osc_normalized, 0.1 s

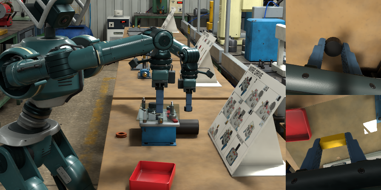R 558 -187 180, 0 0 -100, -36 93 0, 43. L 498 267 64, 1 0 -100, 36 -93 0, 31. Base. Camera 1095 -1500 554, -40 89 -23, 91 41 1

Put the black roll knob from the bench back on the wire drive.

[0.000, 0.000, 0.000, 0.000, 0.000, 0.000, 0.40, -0.015, -0.087, 0.113, 0.009, 0.008, 0.122, 1.00, 0.000, 0.000, 0.000]
